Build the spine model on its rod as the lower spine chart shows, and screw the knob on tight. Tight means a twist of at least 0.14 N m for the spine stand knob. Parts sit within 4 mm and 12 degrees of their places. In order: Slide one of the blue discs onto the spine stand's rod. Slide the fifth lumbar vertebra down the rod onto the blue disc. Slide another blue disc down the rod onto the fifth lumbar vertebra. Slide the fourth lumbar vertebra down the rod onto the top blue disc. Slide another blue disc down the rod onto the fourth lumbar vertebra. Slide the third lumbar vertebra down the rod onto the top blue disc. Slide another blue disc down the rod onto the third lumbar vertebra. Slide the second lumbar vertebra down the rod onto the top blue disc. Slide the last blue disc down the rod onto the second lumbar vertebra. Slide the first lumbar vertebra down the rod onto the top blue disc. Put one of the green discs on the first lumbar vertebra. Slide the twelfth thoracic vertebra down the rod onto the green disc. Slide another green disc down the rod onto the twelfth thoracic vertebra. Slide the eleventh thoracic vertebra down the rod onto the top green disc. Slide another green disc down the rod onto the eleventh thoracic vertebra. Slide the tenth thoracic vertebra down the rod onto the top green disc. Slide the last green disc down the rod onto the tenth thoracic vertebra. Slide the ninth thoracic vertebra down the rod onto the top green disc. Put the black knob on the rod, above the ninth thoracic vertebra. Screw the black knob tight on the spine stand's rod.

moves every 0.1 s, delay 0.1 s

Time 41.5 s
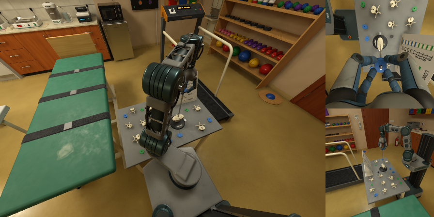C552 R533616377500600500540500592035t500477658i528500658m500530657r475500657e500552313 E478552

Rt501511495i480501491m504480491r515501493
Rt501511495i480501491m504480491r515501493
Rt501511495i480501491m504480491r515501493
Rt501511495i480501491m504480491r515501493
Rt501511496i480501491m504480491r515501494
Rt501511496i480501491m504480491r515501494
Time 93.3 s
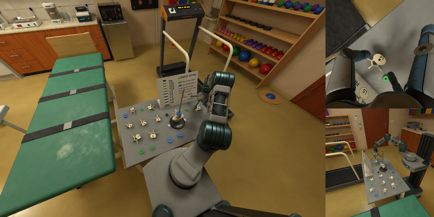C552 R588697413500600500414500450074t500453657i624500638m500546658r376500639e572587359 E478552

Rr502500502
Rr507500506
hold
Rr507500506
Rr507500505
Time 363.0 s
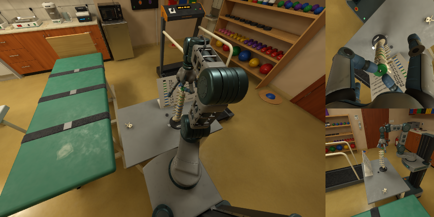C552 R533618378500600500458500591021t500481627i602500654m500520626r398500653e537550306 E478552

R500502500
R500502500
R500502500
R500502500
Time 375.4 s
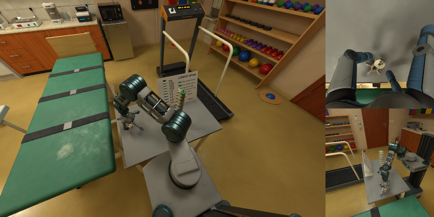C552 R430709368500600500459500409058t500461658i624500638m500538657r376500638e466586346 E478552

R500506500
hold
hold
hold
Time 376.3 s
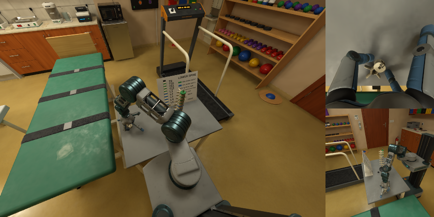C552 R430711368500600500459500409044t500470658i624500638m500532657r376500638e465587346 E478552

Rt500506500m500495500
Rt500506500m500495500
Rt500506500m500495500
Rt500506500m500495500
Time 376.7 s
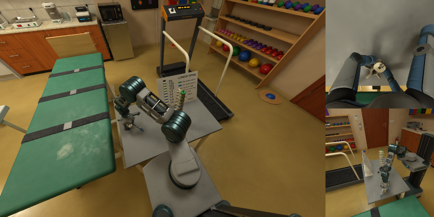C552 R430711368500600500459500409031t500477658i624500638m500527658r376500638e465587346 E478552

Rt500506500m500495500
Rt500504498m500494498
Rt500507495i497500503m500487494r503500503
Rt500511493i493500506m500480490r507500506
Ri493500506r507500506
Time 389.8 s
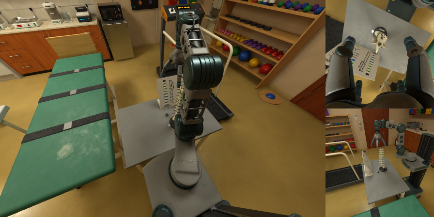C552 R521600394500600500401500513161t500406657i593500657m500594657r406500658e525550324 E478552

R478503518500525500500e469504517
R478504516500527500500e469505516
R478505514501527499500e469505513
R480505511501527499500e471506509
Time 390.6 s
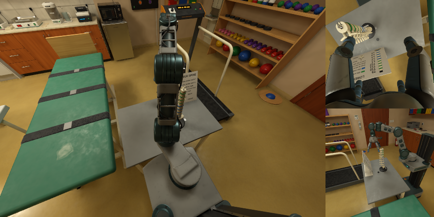C552 R504604404500600499439500579161t500406657i593500657m500594657r406500658e502555334 E478552

R491508497501524499500e483509497
R494508496501522499500e486509495
R496507495500520500500e488508495
R497507495500519500500e491508495
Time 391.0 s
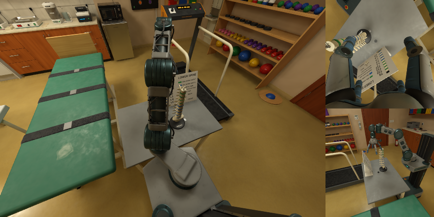C552 R501608402500600500471500596161t500406657i593500657m500594657r406500658e495559333 E478552

R498507494500516500500e493507495
R500506494500513500500e495507495
R501504495500511500500e497505496
R501504497500508499500e499504497
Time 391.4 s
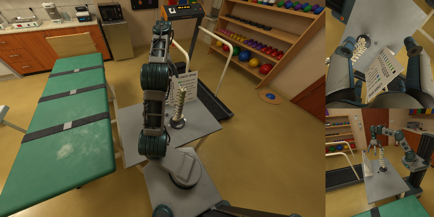C552 R501610400500600500488500599161t500406657i593500657m500594657r406500658e493561331 E478552

R500502498500505499500
R500501498500502500500
hold
hold
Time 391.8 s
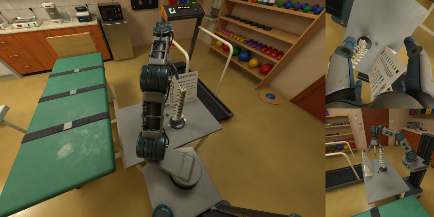C552 R501610399500600500493500600161t500406657i593500657m500594657r406500658e493562330 E478552

hold
R501504500t500512500i488500500m500488500r512500500
R501510500
R501518500t500511500i489500500m500489500r511500500
R501525499t500511499i489500499m500489499r510500499
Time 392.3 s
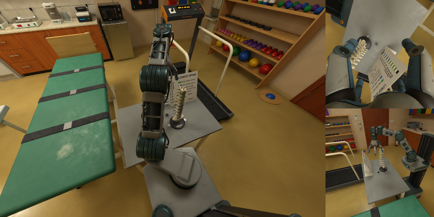C552 R501615400500600500493500600145t500418658i582500658m500582658r418500658e492562329 E478552

R501535499t500511500i489500500m500489500r511500500
R502542500t500511500i489500500m500489500r511500500
R503546500t500512500i488500500m500488500r511500500
R503546499t500512500i488500500m500488500r511500500
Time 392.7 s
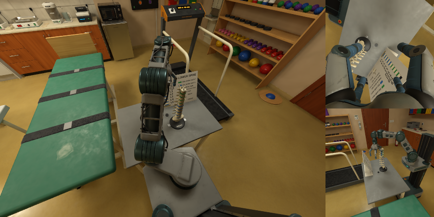C552 R502629399500600500493500600122t500430658i571500658m500571658r429500658e492564328 E478552

R503545499t500511500i488500500m500489500r511500500
R503545499t500512500i488500500m500488500r511500500
R503546499t500512500i488500500m500488500r511500500
R502546498t500512500i488500500m500488500r512500500
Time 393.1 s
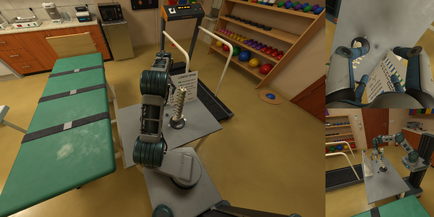C552 R503648399500600500492500600093t500445658i557500658m500557658r441500658e493568330 E478552

R502546499t500512500i488500500m500488500r512500500
R503546500t500512500i488500500m500488500r512500500
R505547501t500511500i488500500m500488500r513500500
R506547500t500506500i494500500m500489500r512500500
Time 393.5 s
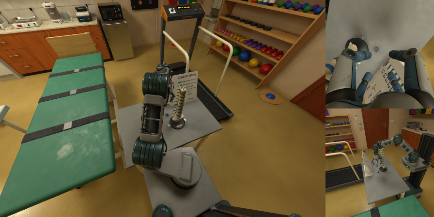C552 R504668399500600500493500600064t500461658i543500658m500543658r455500658e494574335 E478552

R506545499t500503500i494500500m500494500r506500500
R506542499t500502499i498500499m500498499r502500499
R505535499t500505499i492500498m500494498r506500498
R504527500t500501500i498500500m500499500r502500500
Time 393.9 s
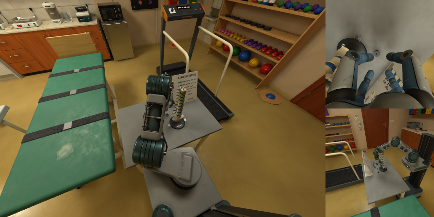C552 R507687399500600500493500600051t500466657i536500657m500536657r463500658e496581341 E478552

R502516500t500499500
R502509500
hold
hold
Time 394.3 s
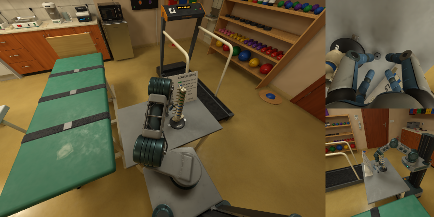C552 R508693399500600500493500600050t500466657i535500657m500535657r465500658e497583343 E478552

hold
hold
R500503500
R501506500
R502511499
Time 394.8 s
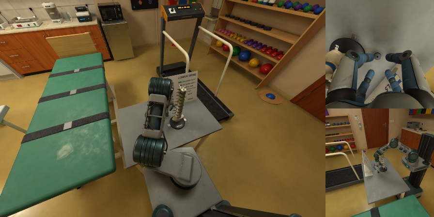C552 R508694398500600500493500600050t500466657i535500657m500535658r465500658e497584343 E478552

R504514499
R504518499
R504520499500499500500
R503521499
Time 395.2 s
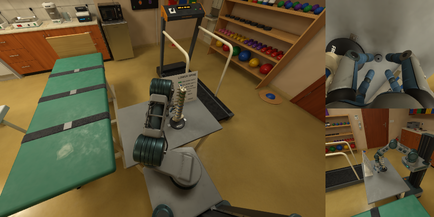C552 R510701398500600500492500600050t500466657i535500657m500535658r465500658e499588346 E478552

R502520498
R502518499
R501515499
R501511500500499500500
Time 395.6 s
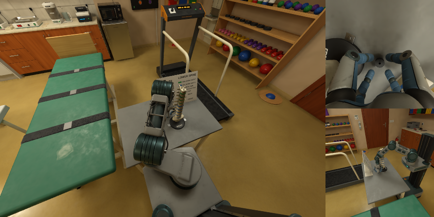C552 R510708398500600500492500600050t500466657i535500657m500535658r465500658e500592348 E478552

R500506500
R501502500
hold
R500500500
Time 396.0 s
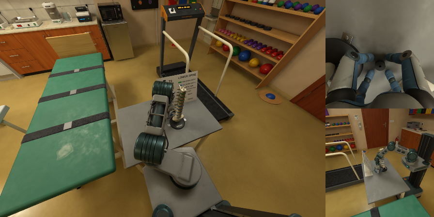C552 R511711397500600500491500600050t500466657i535500657m500535658r465500658e500593349 E478552

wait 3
Rt500504501i495500500m500495500r506500500
hold
Rt500505500i495500500m500495500r506500500
Rt500506500i495500500m500495500r506500500
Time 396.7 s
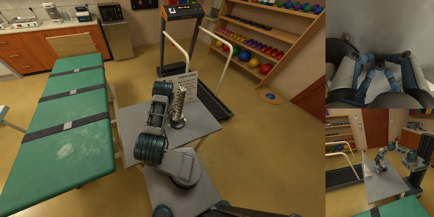C552 R510711398500600500491500600042t500470658i530500657m500530658r470500658e500593349 E478552

Rt500506500i495500500m500495500r506500500
Rt500505500i495500500m500495500r506500500
Rt500506500i495500500m500495500r506500500
Rt500506500i495500500m500495500r506500500
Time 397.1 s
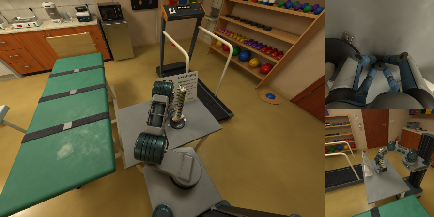C552 R510711398500600500491500600031t500476658i525500658m500525658r476500658e500593349 E478552

Rt500506500i495500500m500495500r506500500
Rt500503498i496500498m500496498r504500498
Rt500507496i490500495m500489495r511500494
Rt500511493i483500491m500482490r517500490
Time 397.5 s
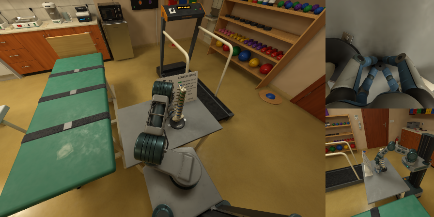C552 R510711398500600500491500600027t500478658i523500658m500524658r479500658e500593349 E478552

Rt500512494i482500491m500481490r519500490
Ri482500491r518500491
Rm500482491r517500491
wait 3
R500497500
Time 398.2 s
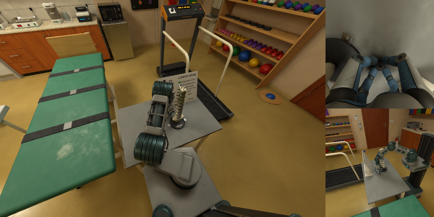C552 R510711398500600500491500600024t500479657i522500657m500522657r480500657e500593349 E478552

R500494500
R499490500
R498487500
R497483501
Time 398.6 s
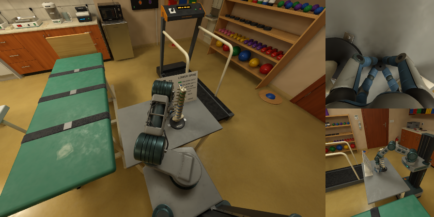C552 R510707398500600500491500600024t500479657i522500657m500522657r480500657e499591348 E478552

R496480502
R496482502e496492493
R496486501
R497491501
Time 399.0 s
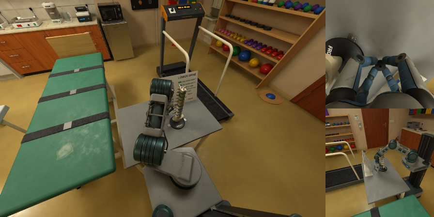C552 R508698398500600500491500600024t500479657i522500657m500522657r480500657e498586345 E478552

R497494500
hold
R500499500
hold
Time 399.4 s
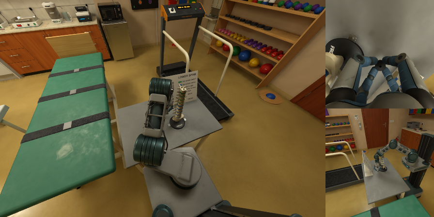C552 R508697398500600500491500600024t500479657i522500657m500522657r480500657e497585345 E478552

hold
hold
R498497500
R497494500
R495490500
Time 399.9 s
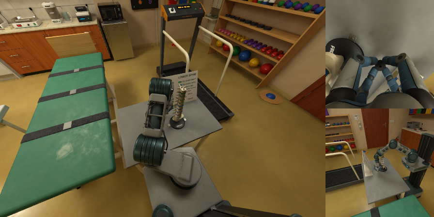C552 R507696398500600500491500600024t500479657i522500657m500522657r480500657e497585344 E478552

R493486501
R491480501
R490476501
R489472501500495500500
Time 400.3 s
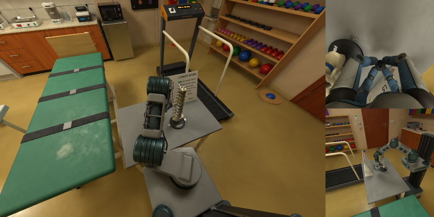C552 R504688399500600500491500600024t500479657i522500657m500522657r480500657e495580342 E478552

R489470501500490500500
R490469501500486500500i481500491m501482491
R492469501500483500500m501482491
R492470501499481500500m501482491
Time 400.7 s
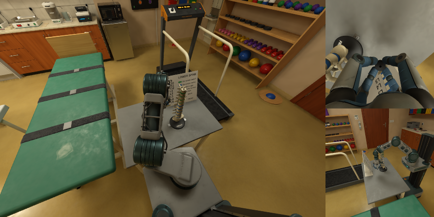C552 R500676399500600501472499596024t500479657i522500657m500522657r480500657e492574337 E478552

R492470500499481500500m501482491
R493469500500482500500m501482491
R495469499500482500500m501482491
R495469499499481500500m501482491
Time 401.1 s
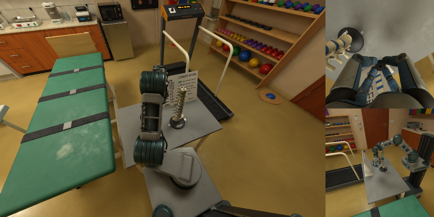C552 R496661399500600500444500583024t500480657i522500657m500522657r480500657e490569333 E478552

R495469500499481500500m502482491
R496469500500482500500t500510496m502482491
R498469499500482500500m502482491
R499469499500481500500i481501490m502482490
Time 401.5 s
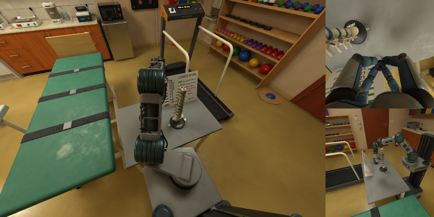C552 R495650399500600500426500568024t500479657i522500657m500522657r480500657e490564330 E478552

R499469500499481500500t500511495m502482491r516501492
R499469499499482500500m502482491
R499470498499482500500m502482491
R500469498500481500500m502482491
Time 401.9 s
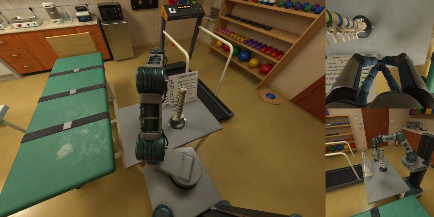C552 R494636398500600500411500545024t500479657i522500657m500522657r480500657e490561327 E478552

R501469499500481500500m502482491
R503469498500482501500m502482491
R504469497499482501500m502482491
R506469496500482500500m502482491
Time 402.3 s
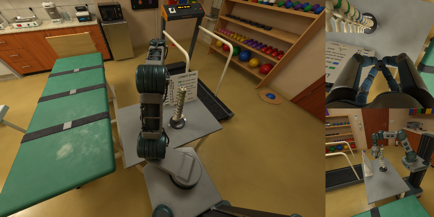C552 R495623397500600500402500519024t500479657i522500657m500522657r480500657e491558325 E478552

R506470496500482500500m502482491
R508470494500481500500m502482491
R511470494499481500500m502482491e508488497
R513473493499482500500m502482491e514481495
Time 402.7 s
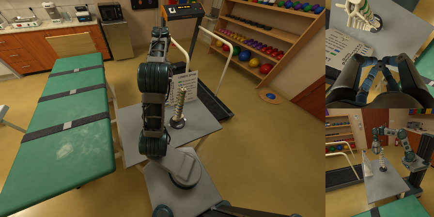C552 R499611395500600500400500492024t500479657i522500657m500522657r480500657e493556324 E478552

R516476492500482500500m502482491e518483493
R521480490500482500500m502482491
R523481489499481500500m502482491
R523483488499481500500m502482491
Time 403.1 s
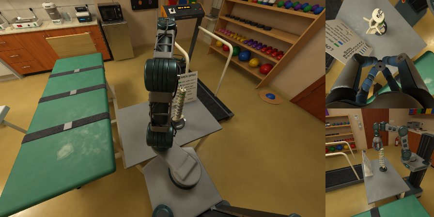C552 R507602391500600500406500465024t500479657i522500657m500522657r480500657e499551321 E478552

R525486488500482500500m502482491
R528491487500482500500m502482491
R528494486500482500500m502482491
R529497486499482500500m502482491
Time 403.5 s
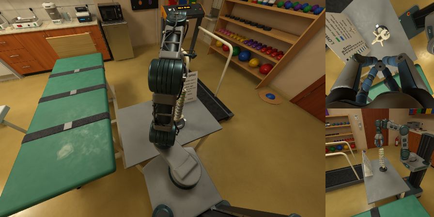C552 R518598386500600500418500442024t500479657i522500657m500522657r480500657e503550317 E478552

R529499487499484500500m502482491
R526504488500490500500m502482491
R523507489m502482491
R518507491m502482491
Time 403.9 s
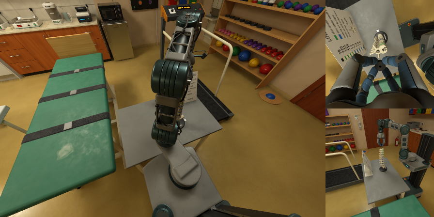C552 R529599380500600500428500430024t500479657i522500657m500522657r480500657e505549314 E478552

R513507493m502482491
R508505496m502482491
R504503498m503482491
Rm503482491
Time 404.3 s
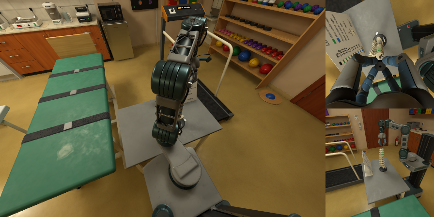C552 R532601378500600500428500430024t500479657i522500657m500522657r480500657e505549312 E478552

Rm503482491
Rm503482491
Rm503482491
Rm503482491
Rm503482491
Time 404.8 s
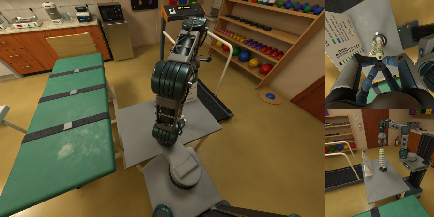C552 R533602378500600500428500430024t500479657i522500657m500522657r480500657e505549312 E478552

Rm503482491
Rm503482491
Rm503482491
R500501500m503482491
R500502500m503482491
R500504500m503482491
R500507500m503482491
R500509500m503482491
